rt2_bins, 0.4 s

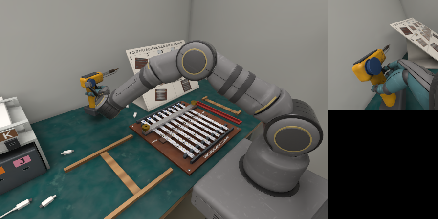R 704 200 122, 90 35 -26, 36 -93 0, 34, tips 17 19 106, 20 72 107, 2 60 105. Base. Camera 22 441 450, 61 -59 -52, -69 -73 2

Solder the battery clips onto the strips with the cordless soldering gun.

0 128 128 143 128 128 128 194 128 128 128 128 128 128 128 128 128 128 128 128
